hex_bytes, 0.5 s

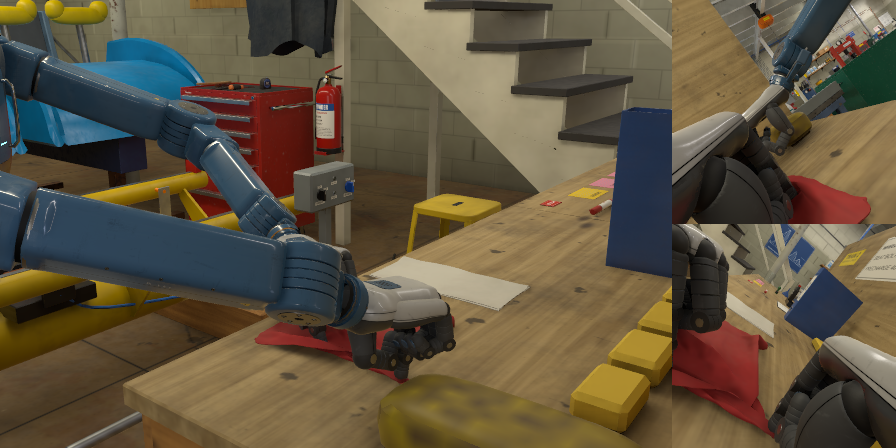R 97 467 886, 26 94 24, 69 -35 63, 0, tips 30 63 114, 27 58 172, 9 62 106, -14 57 94, -32 55 85. L -26 470 992, 28 81 -52, -40 59 70, 0, tips 30 -63 114, 24 -68 177, 9 -62 105, -14 -57 94, -31 -55 85. Camera 1345, 0 28 96, 100 1 0

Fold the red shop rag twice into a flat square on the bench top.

800800800800800800FFF8008008007FC7F07FD8008008008008008008008008007FD7B178C800800800FFF800800800800800800800800800800800800800800800
